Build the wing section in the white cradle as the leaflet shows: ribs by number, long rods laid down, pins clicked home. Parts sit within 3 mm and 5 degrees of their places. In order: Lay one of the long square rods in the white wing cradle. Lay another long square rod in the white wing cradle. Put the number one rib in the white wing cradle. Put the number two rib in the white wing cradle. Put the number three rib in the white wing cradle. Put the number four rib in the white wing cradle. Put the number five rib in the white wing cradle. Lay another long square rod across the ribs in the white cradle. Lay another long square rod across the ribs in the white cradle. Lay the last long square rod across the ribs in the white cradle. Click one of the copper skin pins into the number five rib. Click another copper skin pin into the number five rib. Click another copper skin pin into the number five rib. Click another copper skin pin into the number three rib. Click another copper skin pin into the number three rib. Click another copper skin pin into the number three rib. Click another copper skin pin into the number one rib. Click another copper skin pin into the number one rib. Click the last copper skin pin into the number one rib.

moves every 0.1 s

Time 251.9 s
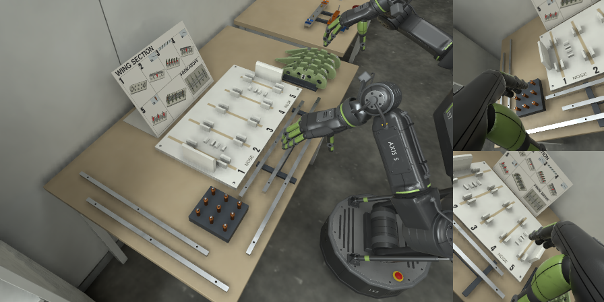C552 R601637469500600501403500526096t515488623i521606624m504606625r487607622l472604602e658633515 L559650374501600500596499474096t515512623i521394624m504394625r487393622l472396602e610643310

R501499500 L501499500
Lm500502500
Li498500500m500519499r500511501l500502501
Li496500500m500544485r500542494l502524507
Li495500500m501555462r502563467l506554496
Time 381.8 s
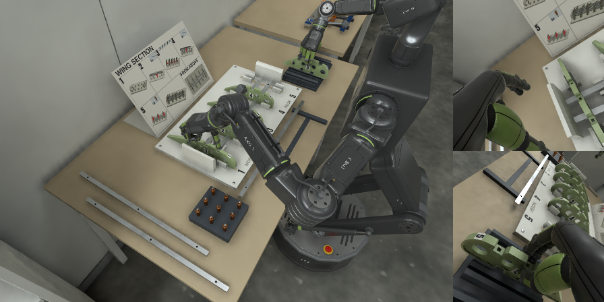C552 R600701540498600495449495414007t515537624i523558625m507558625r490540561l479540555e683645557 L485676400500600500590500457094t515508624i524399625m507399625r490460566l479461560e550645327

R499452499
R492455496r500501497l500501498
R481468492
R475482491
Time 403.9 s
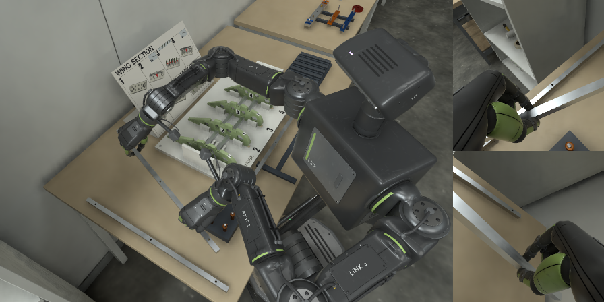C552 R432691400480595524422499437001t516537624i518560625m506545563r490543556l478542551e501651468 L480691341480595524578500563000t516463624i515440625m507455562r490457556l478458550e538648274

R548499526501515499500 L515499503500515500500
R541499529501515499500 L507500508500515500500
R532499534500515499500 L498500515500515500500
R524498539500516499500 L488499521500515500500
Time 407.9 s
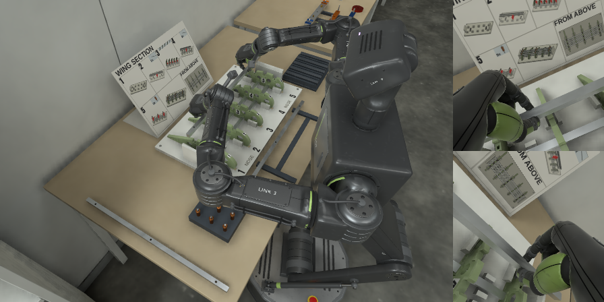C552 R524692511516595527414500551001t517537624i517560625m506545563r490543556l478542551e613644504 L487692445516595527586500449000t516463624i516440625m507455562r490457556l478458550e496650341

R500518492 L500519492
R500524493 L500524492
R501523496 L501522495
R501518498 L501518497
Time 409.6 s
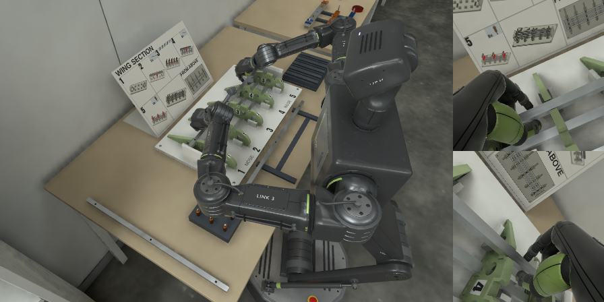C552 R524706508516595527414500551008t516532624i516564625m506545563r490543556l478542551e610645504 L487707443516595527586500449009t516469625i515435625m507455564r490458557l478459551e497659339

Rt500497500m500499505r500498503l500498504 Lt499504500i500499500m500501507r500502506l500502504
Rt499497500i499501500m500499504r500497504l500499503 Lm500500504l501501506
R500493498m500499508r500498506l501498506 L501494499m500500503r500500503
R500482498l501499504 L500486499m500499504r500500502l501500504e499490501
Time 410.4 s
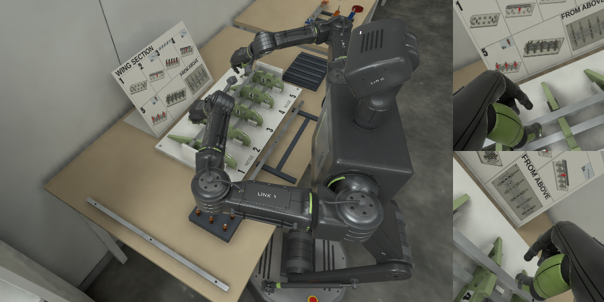C552 R517691502513595528410500543010t515529624i515565625m507543573r490540564l478539559e606645505 L486693440514595528589500454012t515472625i515434625m507456573r490460565l479460559e495651337

R457493467500486500500m500500502r500500502l501500501 L494483470500487500500e495489481
R455496466500486500500e453511502 L493489467500486500500
R456499465500486500500e454507500 L493498466500486500500l500501501
R457498466500486501500e457503497 L493497467500486500500
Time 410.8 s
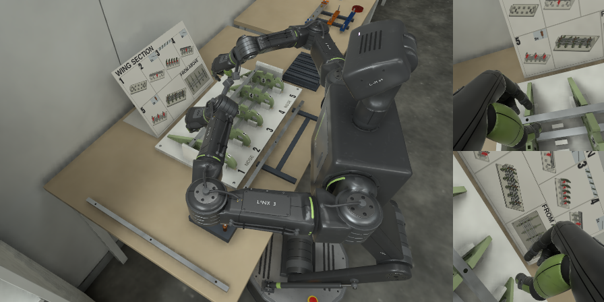C552 R497690488508595530403501523010t515529624i515565625m507543574r490540566l479539559e586649506 L482690426508595531596501473012t515472625i515434625m507456574r490460566l479461560e493647328

R457500466500485500500e457509494 L494501466499485499500
R457499466500485500500e456507491 L493499466500485500500
R456498465500485501500 L493498466500485500500
R457498466500486501500 L493499466500485500500
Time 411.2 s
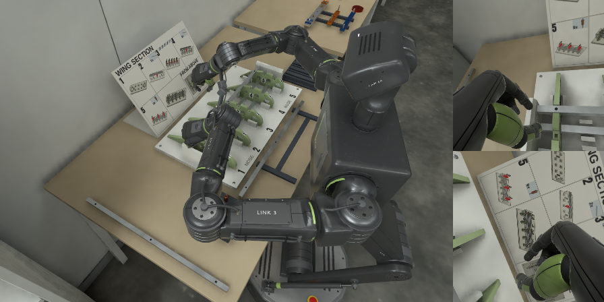C552 R478690473501595531400501501010t515529624i515565625m507543574r490540566l479539559e567652502 L479690412501595531600500496012t515472625i515434625m507456574r490460566l479461560e493648319

R457498466500486501500 L493498467500485500500
R457499466500486501500 L493499467499486500500
R457499466500485501500 L493499467499486499500
R457498466500485501500 L493500467500485499500
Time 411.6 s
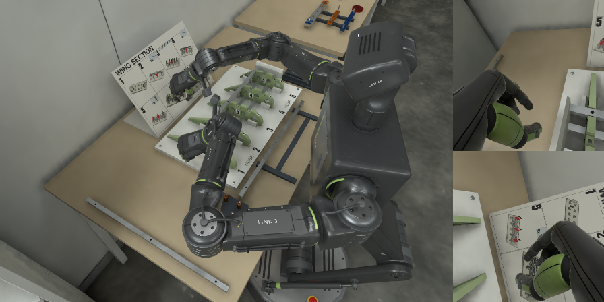C552 R462691461496595531401501483010t515529624i515565625m507543574r490540566l479539559e550654493 L476690399495595531599500514012t515472625i515434625m507456574r490460566l479461560e493648311

R457498466500485501500 L493500466500485500500e502500482
R457498466500486501500 L494499467500485500500e502496482
R457498467500486501500 L494499467499485500500e502497484
R457499467500486501500 L493500467499485500500
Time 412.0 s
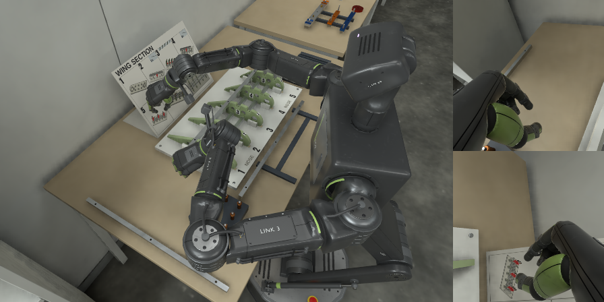C552 R442690446489595529407501462010t515529624i515565625m507543574r490540566l479539559e534654481 L472690385489595529593500536012t515472625i515434625m507456574r490460566l479461560e494648304

R460499469500486501500 L493499469500486500500
R466498473499488501500e475494465 L494498472500488500500
R473498479499491501500e480493469 L496499477500490500500
R480498485500493501500e484496473 L497499483500492500500
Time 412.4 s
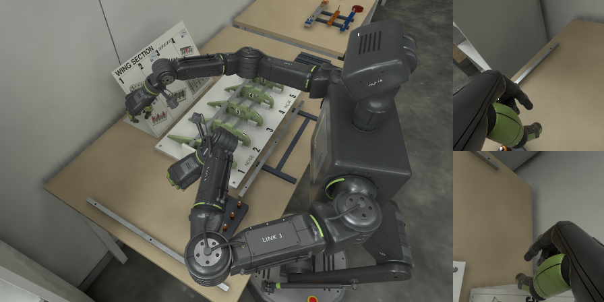C552 R427690434484595526415500447010t515529624i515565625m507543574r490540566l479539559e523652465 L469690373483595527585500553012t515472625i515434625m507456574r490460566l479461560e496648297

R489500491500495501500e490502482 L499500489499495500500
R496498496500498501500
hold
hold
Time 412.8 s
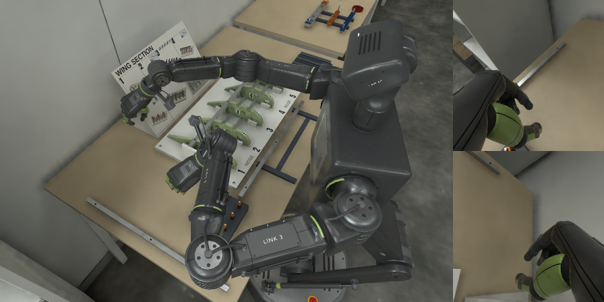C552 R424690432483595526418500443010t515529624i515565625m507543574r490540566l479539559e521652461 L469690370482595525582500557012t515472625i515434625m507456574r490460566l479461560e496648296

hold
hold
R501499501
L501499501
R501499501
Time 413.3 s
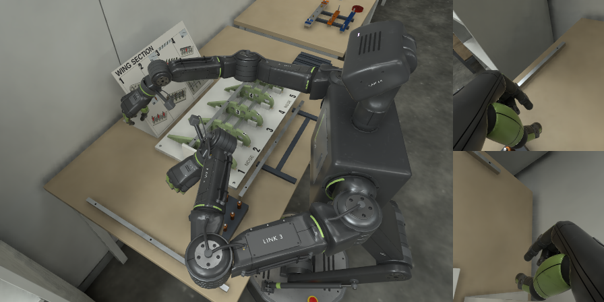C552 R423690432482595526418500443010t515529624i515565625m507543574r490540566l479539559e521652461 L468690371482595525583500556012t515472625i515434625m507456574r490460566l479461560e496648296

hold
hold
B500500501
B500500508
B500500522
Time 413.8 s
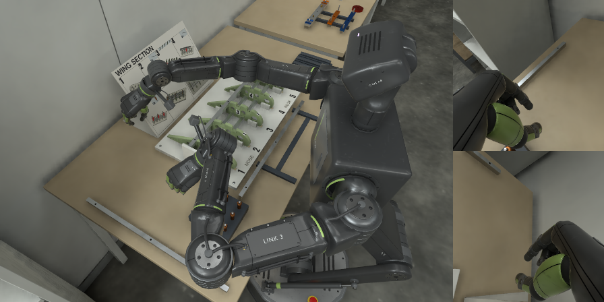C552 R423690431482595525418500443010t515529624i515565625m507543574r490540566l479539559e520652460 L468690370482595525582500557012t515472625i515434625m507456574r490460566l479461560e497648296

B500500538
B499500552
B499500562
B500500569
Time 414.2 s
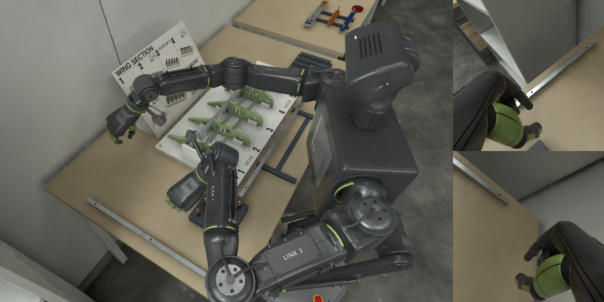C552 R416690406479595523427500432010t515529624i515565625m507543574r490540566l479539559e509652449 L470690352479595522573500568012t515472625i515434625m507456574r490460566l479461560e509648283

B500500571
B499500569
B499501563
B500501555
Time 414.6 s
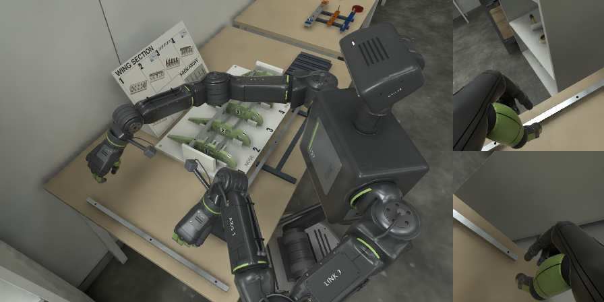C552 R413690369475595518442500418010t515529624i515565625m507543574r490540566l479539559e495652430 L477690327475595518558500582012t515472625i515434625m507456574r490460566l479461560e529648267

L501499500 B500500542
B500500527
B500500511
hold
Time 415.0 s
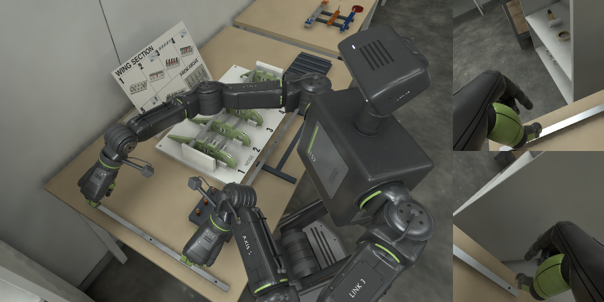C552 R414690353473595516450500413010t515529624i515565625m507543574r490540566l479539559e490652421 L481690317473595515550500587012t515472625i515434625m507456574r490460566l479461560e538648262

hold
hold
hold
hold
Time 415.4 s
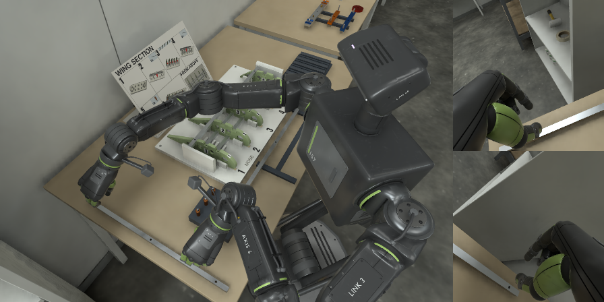C552 R414690353473595516450500413010t515529624i515565625m507543574r490540566l479539559e490652421 L481690317473595515550500586012t515472625i515434625m507456574r490460566l479461560e538648262

R500511501t500496500i500504500 L500511500t500504500i500497500
R499524502 L498524499
R499538503 L497538499t500503500
R498545503 L496545498e502521500
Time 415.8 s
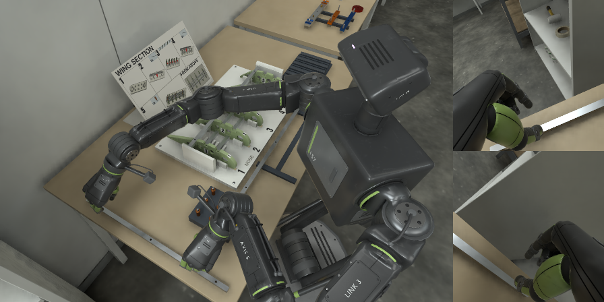C552 R413703354473595516450500414016t515525624i515569625m507543574r490540566l479539559e490657421 L480703317474595515550500586017t515475625i515432625m507456574r490460566l479461560e538653262

R499546502 L498545499
R500540501 L500539500
R502530501 L501531500
R502521501 L501521500
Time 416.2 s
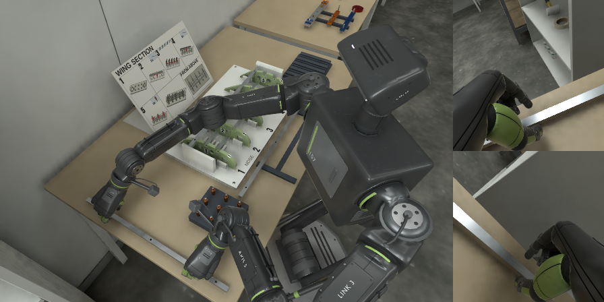C552 R413719354473595516450500414016t515525624i515569625m507543574r490540566l479539559e492665420 L479718317473595515550500586017t515475625i515431625m507456574r490460566l479461560e539662263

R501513501 L501514500
R501509500 L501509500
R501504500 L501504500
hold
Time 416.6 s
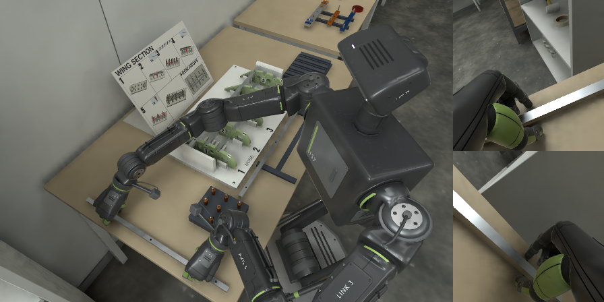C552 R413722354473595515450500413016t515525624i515569625m507543574r490540566l479539559e492668418 L479722317473595516550500586017t515475625i515431625m507456574r490460566l479461560e540665264

hold
Rt500504500i500495500 Lt500494500i500505500
hold
Rt500504500i500495500 Lt500493500i500505500
Rt500503500i501494500 Lt500494500i501505500
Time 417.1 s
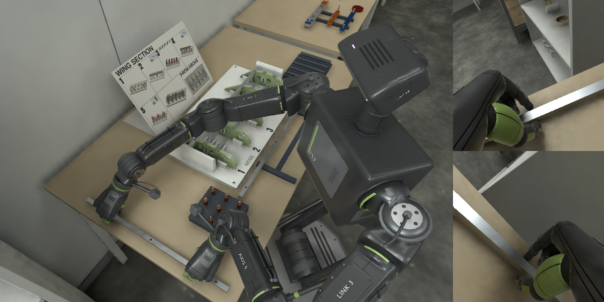C552 R413722354473595515450500413011t515529624i515566626m507543574r490540566l479539559e492668418 L479722317473595516550500586009t515470625i515436625m507456574r490460566l479461560e540665264

Rt500503501i501494500 Lt500495500i501505500
Ri501493500 Lt499494500i500505500
Rt500504500i501493499 Lt499494500i500505500
Rt500506500i501493500 Lt500494498i500505498l500500499
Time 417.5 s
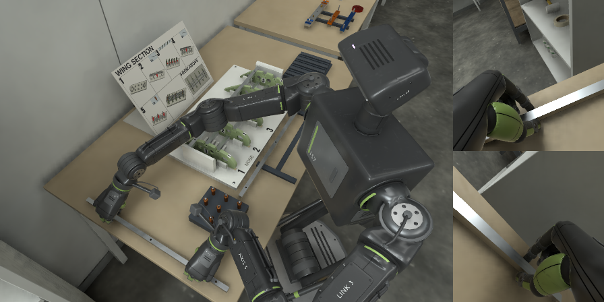C552 R413722354473595515450500413005t515532625i515560626m507543574r490540566l479539559e492668418 L479722317473595516550500586003t515466626i515440626m507456574r490460566l479461560e540665264

Rt500506499i501497499 L501500500t501487495i502513495m500500498r500500497l501499498
Rt500504499i501494498 Lt502479491i504520491m500500497l501500497
Rt501512496i502487495m500500498r500500498l500500498 Lt501485494i502514494r500500497l501499497
Rt502519493i504479492m500500497r500500497 Lt500491497i501509497m500500497r500500497
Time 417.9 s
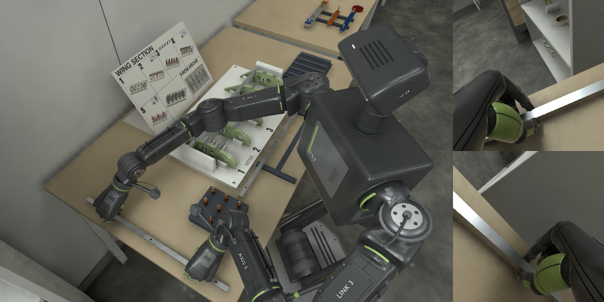C552 R413722354473595515450500413002t515534625i516559626m507543574r490540565l479539559e492668418 L479722317473595516550500586001t516465624i516441625m507456571r490460563l479461557e540665264

Rt502521492i504477490m500500497l501500497 Lm500500497r500500497l501500498
Ri503477490m500500497r500500497 Lm500500497r500500497l500500498
R503498500m500500497r500500497l501501498 L501496501m500500497r500500497l500500498
R503492500m500500497l500500498 L501490501e498492499
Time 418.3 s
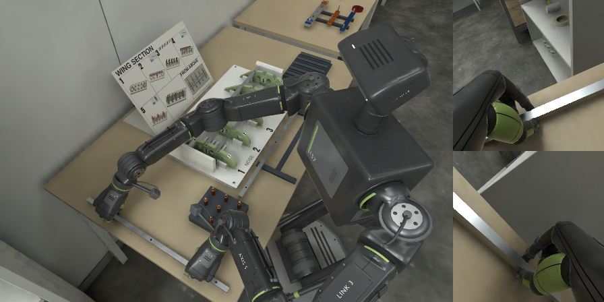C552 R412722354473595515450499414001t517535624i518558626m507543570r490540562l479539556e492668419 L479722316473595515550500586002t515465624i516441625m507456568r490460560l479460555e540665264

R502483500m500500497r500500497l500500498 L500481501t501491497m500500497r500499497l500499498
R501473500t501519493i502479491m500500497l500500498e497486502 L501474501t501490497i502511497m500500497l500499498
R502464500t501517494i502481492m500500497r500501497l500501498e495480502 L501466501t501488496i502513496
R502457500t501519493i501479491m500500497l500501498 L501458500t502486495i503515494m500499498r500499499l500499499
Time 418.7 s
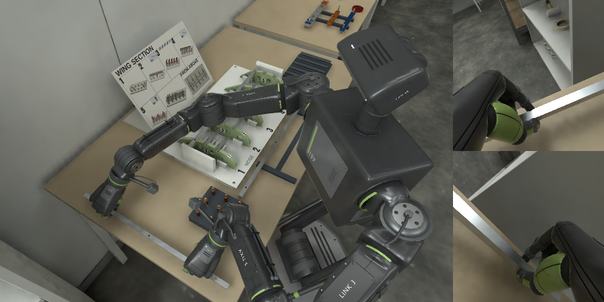C552 R412712355473595516450500414001t517535624i519558626m507543566r490540559l479540553e491662421 L479712317473595515550500587002t515465624i516441626m507456564r490459557l478459552e539659263

R504454499t501521492i501477490r500501498l500501498 L502455499t502483494i503517493l500499499
R507453498500501500500m500501498r500501499 L504454497500501500500t502481493i503518492r500499499e502475494
R513460496500502500500t503521492r500501499l500501499 L510461493500502500500t502479492i503520492r499499499e507480491
R521474493500503500500m500501499 L517473487500503500500e515487484
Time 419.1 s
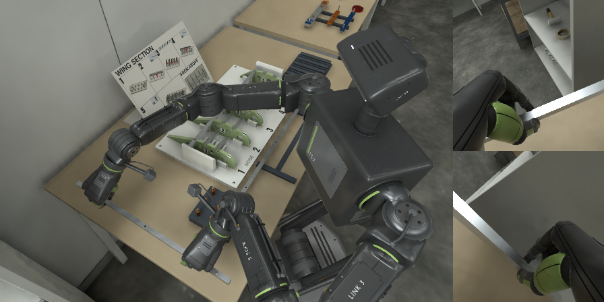C552 R415694354473595516449500414001t515535624i516558626m507544563r490542557l478541551e490654423 L481694315473595516551500586002t515465624i516442625m507455563r490458556l478458551e540650260

R523486492500503500500 L519486485500503500500r500499499
R521495493501503499500r499501499 L517495487500503500500
R514496495500502500500 L511497491500502500500
R507499498500501500500 L505499496
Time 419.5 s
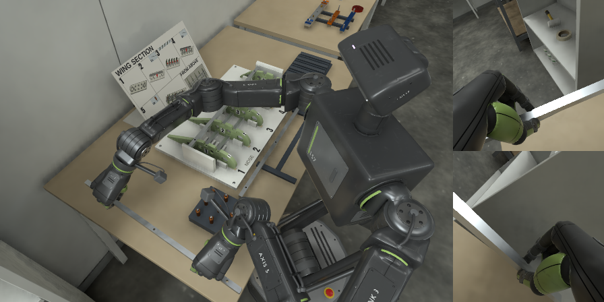C552 R423691351474595517445500416001t515535624i516558626m507545563r490543556l478542551e490653426 L488691309474595517555500584002t515465624i516441625m507455563r490457556l478458551e547648254

hold
hold
hold
R504498515500504500500 L499498508500504500500
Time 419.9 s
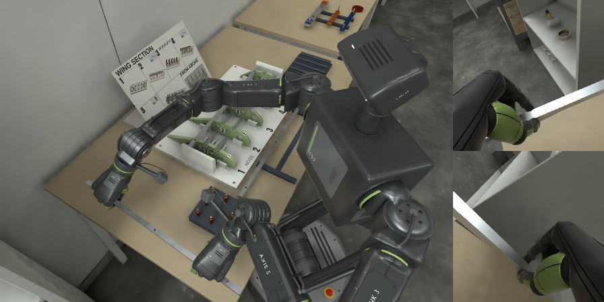C552 R424691351474595517445500416001t515535624i516558626m507545563r490543556l478542551e490653426 L488691309474595517555500584002t515465624i516441625m507455563r490457556l478458551e547648253

R508498531500508500500 L497498516500508500500
R511498546500510500500 L493499523500510500500
R513498553500512500500 L491499527500512501500
R514499556500514500500 L490499530500514501500e488499511
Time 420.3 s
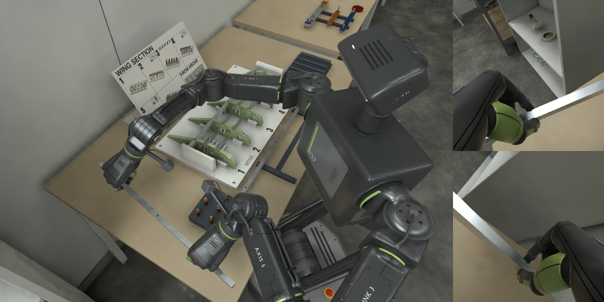C552 R427691368477595521434500425001t515535624i516558626m507545563r490543556l478542551e493654442 L485691318477595521566500575002t515465624i516441625m507455563r490457556l478458551e544649257

R515499554500514500500e515498542 L490499529500514500500e487497512
R515498553501513500500 L490499529501513500500e488499512
R516498553501513500500 L489499530501513501500e487502515
R517499552501514500500 L488499531500513501500e486502516
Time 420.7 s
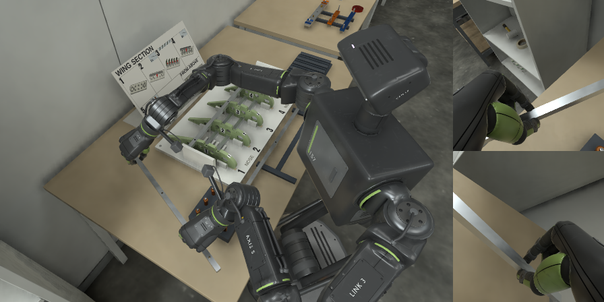C552 R433691391481595525420500440001t515535624i516558626m507545563r490543556l478542551e500653460 L480691331481595525580500560002t515465624i516441625m507455563r490457556l478458551e538648262

R517498551500514500500 L487499531500513501500e486499517
R518499550500513499500 L487499532501514500500
R518497550501513500500 L487498533501514500500
R518498548501514500500 L487498533501513501500
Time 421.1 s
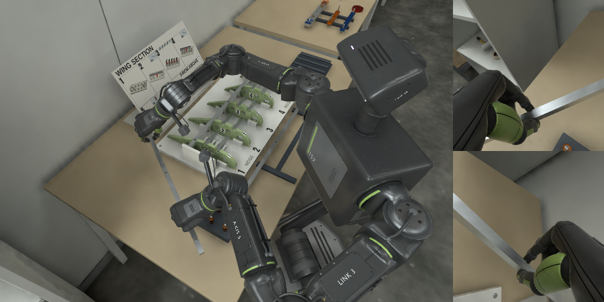C552 R440691414486595529410500456001t515535624i516558626m507545563r490543556l478542551e510653475 L474691345487595529590499543002t515465624i516441625m507455563r490457556l478458551e532649270

R519499547501514500500 L486499534501513501500
R519498546501513500500e528492525 L486499534500513501500
R520498546501513500500 L486500535500513501500
R520498545500514499500 L486499536501513500500e488498525
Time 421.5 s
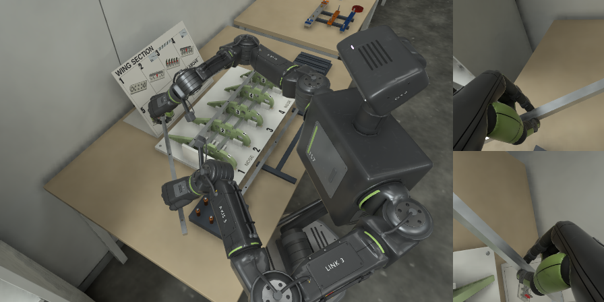C552 R448691434491595531403499475001t515535624i516558626m507545563r490543556l478542551e523651486 L467692361492595531597500524002t515465624i516441625m507455563r490457556l478458551e526650280

R520499543500513499500 L485499536501513500500
R519498540501512500500 L485498535500512501500
R517497536501512500500 L488499532500511501500
R514497529500510500500 L490499526501509501500
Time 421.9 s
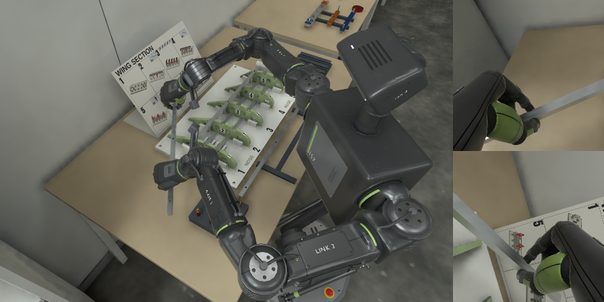C552 R455691452498595533400500494001t516535624i516558626m507545563r490543556l478542551e535649493 L461692377498595532600500506002t515465624i516441625m507455563r490457556l478458551e521650292

R511498520500507500500 L493499518501506501500
R507498510 L497499508501503500500
R503498502501501500500 L500498501500501500500
R501498499
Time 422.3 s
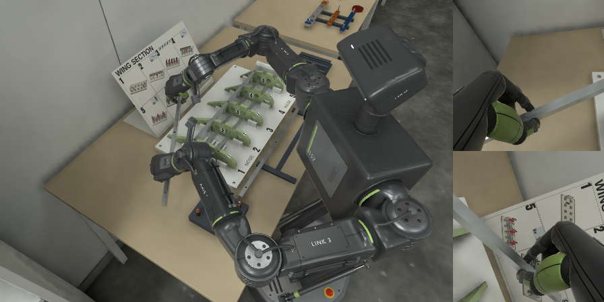C552 R458691458500595533400500500001t516535624i516558626m507545563r490543556l478542551e539648495 L459692382500594533600500500002t515465624i516441625m507455563r490457556l478458551e520650297

hold
L501499498
hold
B499501497
B495503487
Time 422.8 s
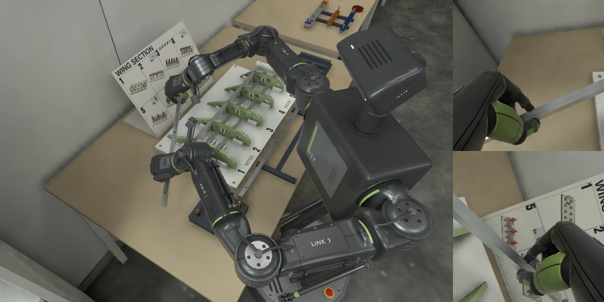C552 R458691458500594533400500500001t516535624i516558626m507545563r490543556l478542551e539648495 L459692382500595533600500500002t516465624i516441625m507455563r490457556l478458551e520650297

B490506472
B486509458
B482512446
B478515436
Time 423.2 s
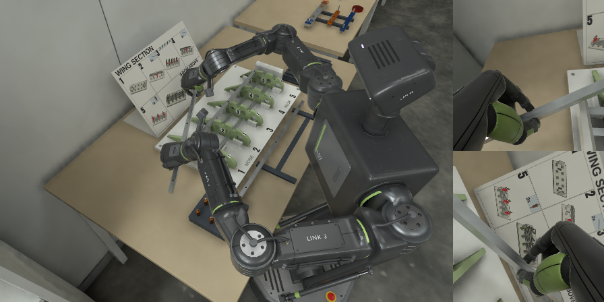C552 R476691471504594533401500512001t516535624i516558626m507545563r490543556l478542551e560648498 L467692395504595532599500488002t516465624i516441625m507455563r490457556l478458551e518650303

B476517431
B476518427
B476517427
B477516429
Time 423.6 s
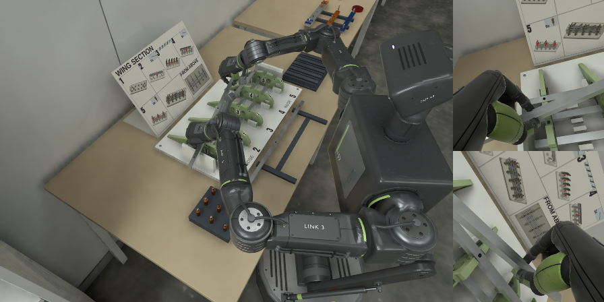C552 R512690488511594531406500533001t516535624i516558626m507545563r490543556l478542551e599648497 L487692416511595531594500467002t516465624i516442625m507455563r490457556l478458551e517650316

B479515437
B482513446
B485510457
B490506470
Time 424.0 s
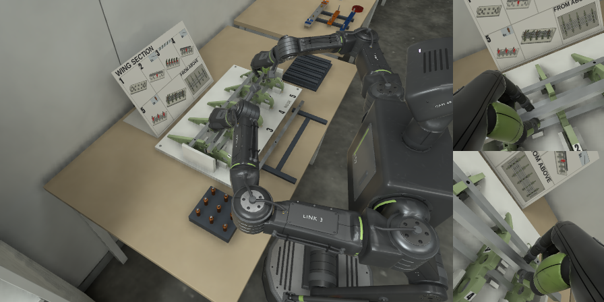C552 R541690497516594529412500548001t516535624i516558626m507545563r490543556l478542551e629648490 L505692430516595529588500452002t516465624i516442625m507455563r490457556l478458551e518650326

R500499500 B495503486
hold
hold
hold
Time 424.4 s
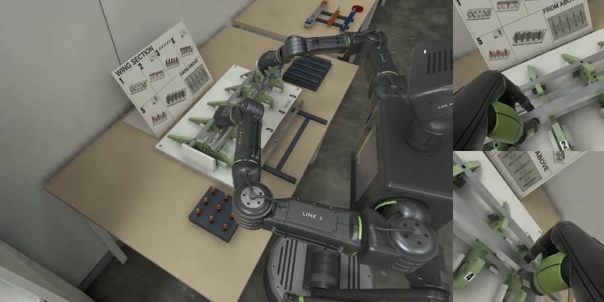C552 R545691498517594528413500550001t516535624i516558626m507545563r490543556l478542551e634648489 L508692432516595528587500450002t516465624i516442625m507455563r490457556l478458551e519650327

hold
hold
hold
hold
